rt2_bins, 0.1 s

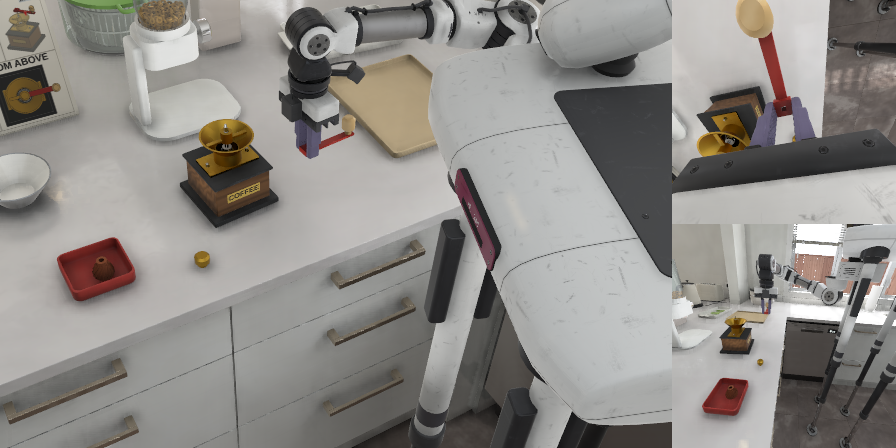R 535 300 178, 0 0 -100, -90 -44 0, 21. Camera -622 502 1116, 71 -16 -69, -18 -98 5

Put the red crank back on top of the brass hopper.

0 137 142 132 128 128 127 255
